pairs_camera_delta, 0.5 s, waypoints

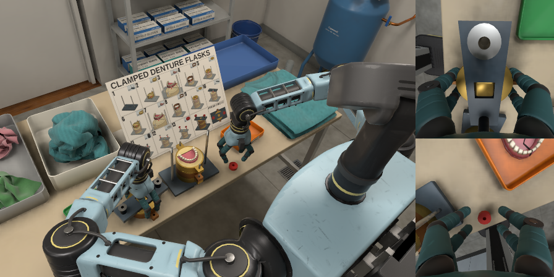R 90 56 1103, -6 67 74, 98 -9 17, 45, tips 19 -31 131, 19 31 131, -19 31 131, -19 -31 131. L -204 194 990, -6 67 74, -72 -54 43, 79, tips 19 47 131, 19 -48 132, -19 -48 132, -19 47 132. Base. Camera 900, 7 -67 -74

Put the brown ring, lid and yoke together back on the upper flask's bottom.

R: position x=-1 y=+0 z=+0 grip=+1 thumb thumb_x=+0 thumb_y=-1 thumb_z=+0 index index_x=+0 index_y=+0 index_z=+0 middle middle_x=+0 middle_y=+0 middle_z=+0 ring ring_x=+0 ring_y=+0 ring_z=+0 | L: position x=+3 y=-28 z=-29 rotation rx=-0.2 ry=-0.1 rz=+0.4 grip=-16 thumb thumb_x=+0 thumb_y=-29 thumb_z=-4 index index_x=+0 index_y=+44 index_z=-8 middle middle_x=+0 middle_y=+43 middle_z=-8 ring ring_x=+0 ring_y=-42 ring_z=-8 | base forward=+0 left=+0 turn_left=+0.0
